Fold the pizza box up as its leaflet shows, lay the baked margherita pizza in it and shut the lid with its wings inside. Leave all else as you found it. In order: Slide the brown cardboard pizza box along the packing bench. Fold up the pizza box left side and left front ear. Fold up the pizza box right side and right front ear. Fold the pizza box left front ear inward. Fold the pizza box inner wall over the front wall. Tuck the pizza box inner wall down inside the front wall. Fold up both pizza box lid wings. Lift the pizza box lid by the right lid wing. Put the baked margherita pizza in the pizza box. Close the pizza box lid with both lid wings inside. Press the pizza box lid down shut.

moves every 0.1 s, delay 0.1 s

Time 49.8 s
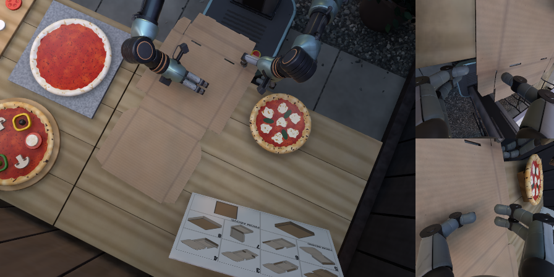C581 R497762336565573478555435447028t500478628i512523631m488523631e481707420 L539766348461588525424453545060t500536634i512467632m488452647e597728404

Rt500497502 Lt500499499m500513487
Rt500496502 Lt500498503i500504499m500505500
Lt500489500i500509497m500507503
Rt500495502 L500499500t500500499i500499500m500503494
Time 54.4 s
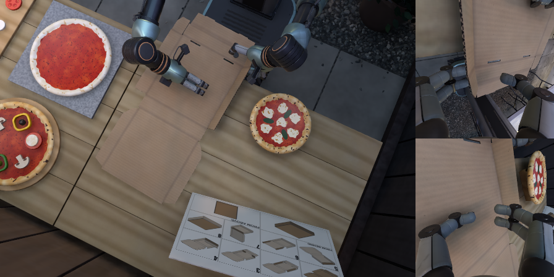C581 R497762335563575478556437446029t500477629i512523631m488523631e480706418 L530757353460588525424453545049t500534631i512467632m488468632e587728408

L492495503
Rt500490504 L491495504
L492496503
Li500510497
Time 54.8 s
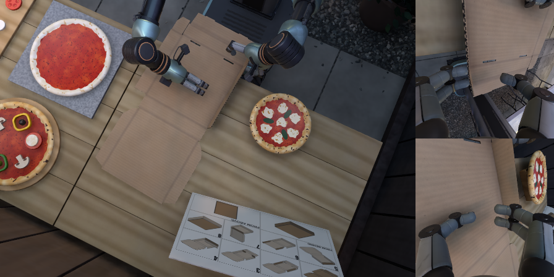C581 R497762335563575478556437446029t500477629i512523631m488523631e481706418 L529756354460588525424453545049t500534631i512467631m488468631e585728409

Lm500500501
hold
Rt500491503
hold
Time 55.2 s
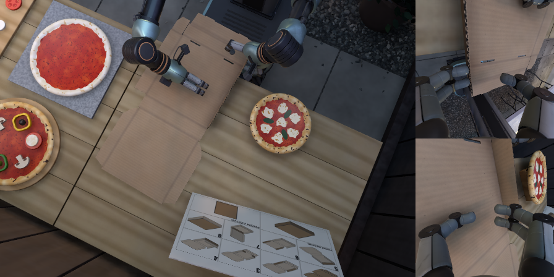C581 R497762335563575478556437446029t500477629i512523631m488523631e481706418 L528755354461589525424454545049t500534631i512468631m488468631e584728409

L496499501
L493499502i500510498
L491500504m500499500
L490500504
L491501504i500510498
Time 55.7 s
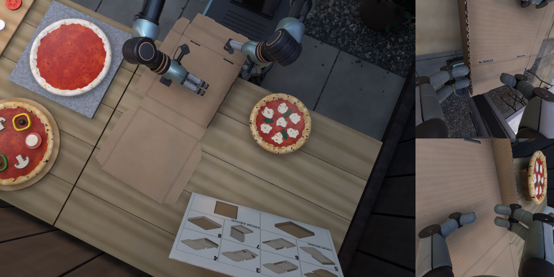C581 R497762335563575478556437446029t500477629i512523631m488523631e480706418 L526755355461589524424454545049t500534631i512467631m488467632e582727410

hold
Li500510498
hold
hold
L501500498i500509498
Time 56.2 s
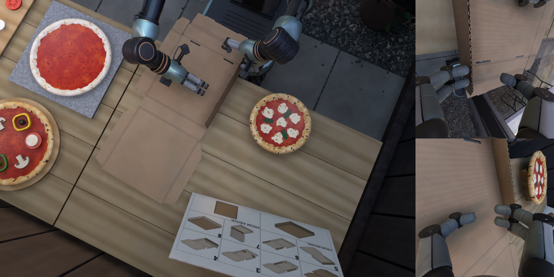C581 R497762335563575478556437446029t500477628i512523631m488523631e480706418 L525755356461589524424454545050t500534631i512467632m488467632e581727411

L505500496
L507501494
L507503494
L507504495i500505499
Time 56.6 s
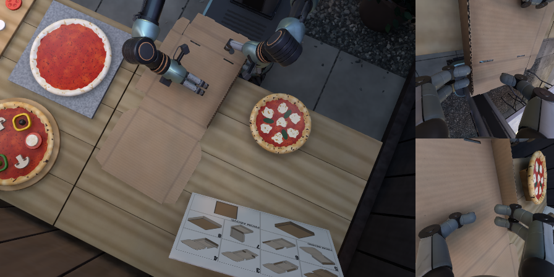C581 R497762335563575478556437446029t500477628i512523631m488523631e480706418 L527755355461589524424454545048t500534631i512470632m488467632e584728409

L505504496
L503503498i500501500
Rt500491504
L499501499i500499500
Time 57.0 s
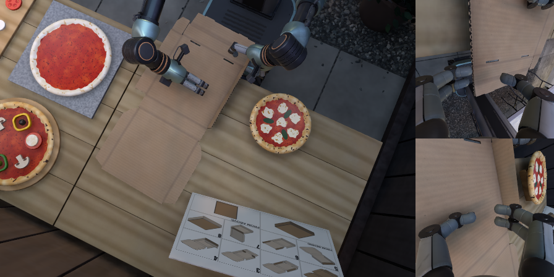C581 R497762335563575478556437446029t500477628i512523631m488523631e480706418 L530756353460588525424453545047t500534631i512473631m488467632e587728407

Li500498501
Li500497501
Li500497501
hold
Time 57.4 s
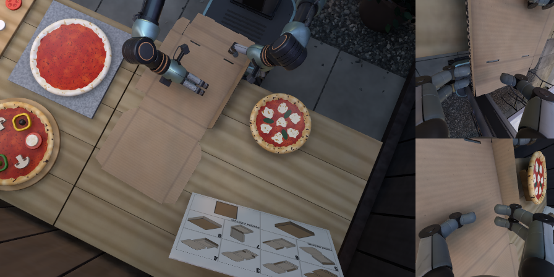C581 R497762335563575478556437446028t500477629i512523631m488523631e480706418 L530756353460589525424453545049t500534631i512470631m488467632e587728407

Li500499500
hold
hold
hold
